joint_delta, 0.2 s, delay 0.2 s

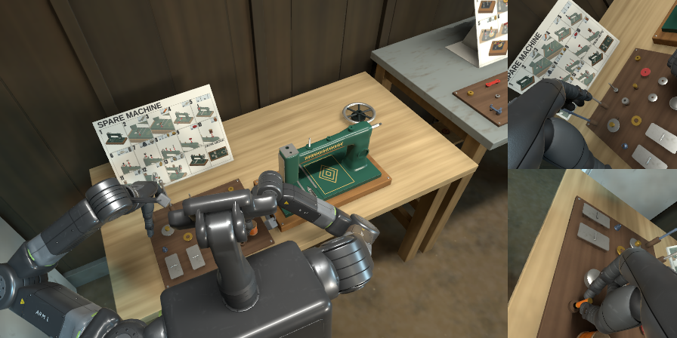R joints 38 33 -33 128 -113 90 164, 362 -79 47, 0 0 -100, 20 98 0, 0, tips 15 37 124, 16 55 125, 6 44 65, -9 41 57, -21 40 52. L joints 95 44 -50 132 81 -101 56, 384 123 266, 0 0 -100, -91 42 0, 96, tips 15 12 123, 21 -106 124, 4 -106 125, -13 -107 122, -28 -104 102. Torso joints 205. Base. Camera -244 28 1036, 64 -19 -75, -37 -93 -8

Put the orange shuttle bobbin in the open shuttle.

R544497520517538538532500t502509497i501490496m500500498r499501499l500501499 Lt500500500m500500500
